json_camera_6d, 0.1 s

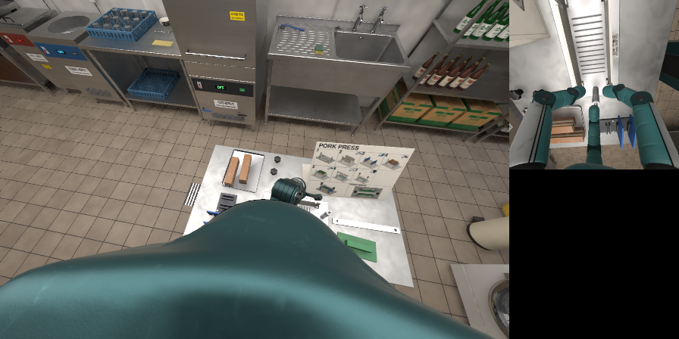R 137 131 717, -1 47 88, -73 60 -33, 32, tips 0 -24 152, 21 12 152, -21 12 152. Base. Camera 866, 0 -48 -88
{"arm": {"position": [0.137, 0.131, 0.717], "rotation": [0.683, 0.647, -0.339, -0.730, 0.599, -0.329], "gripper": 0.032, "thumb": [0.000, -0.024, 0.152], "index": [0.021, 0.012, 0.152], "middle": [-0.021, 0.012, 0.152]}, "base": [0.000, 0.000, 0.000]}

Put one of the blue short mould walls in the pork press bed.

{"arm": {"position": [0.097, 0.135, 0.717], "rotation": [0.744, 0.592, -0.310, -0.668, 0.652, -0.359], "gripper": 0.032, "thumb": [0.000, -0.024, 0.152], "index": [0.021, 0.012, 0.152], "middle": [-0.021, 0.012, 0.152]}, "base": [0.000, 0.000, 0.000]}
